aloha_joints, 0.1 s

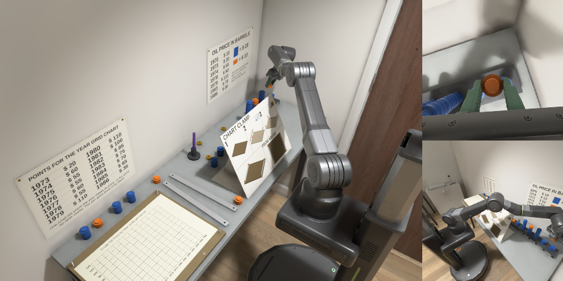R joints 47 73 17 13 71 -36, 612 -619 135, 37 -8 -93, -23 -97 0, 32. Torso joints 455. Base. Camera -81 882 1011, 46 -63 -62, -80 -60 1
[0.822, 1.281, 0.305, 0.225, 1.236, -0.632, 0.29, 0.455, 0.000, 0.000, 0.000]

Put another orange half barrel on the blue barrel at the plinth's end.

[0.846, 1.314, 0.270, 0.216, 1.238, -0.630, 0.00, 0.455, 0.000, 0.000, 0.000]
